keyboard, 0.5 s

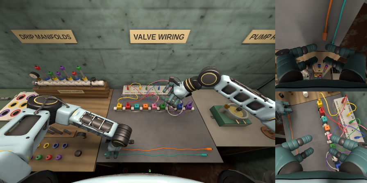R 145 402 306, -56 81 16, 26 0 97, 37, tips 19 -27 111, 19 27 111, -19 27 111, -19 -27 111. L -148 601 113, -39 92 1, 2 2 -100, 16, tips 19 16 109, 19 -16 109, -19 -16 109, -19 16 109. Base. Head 0 49. Camera 649, 0 75 66, 100 0 0

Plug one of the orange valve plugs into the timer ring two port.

L> a1 f4 s5 e1 j1
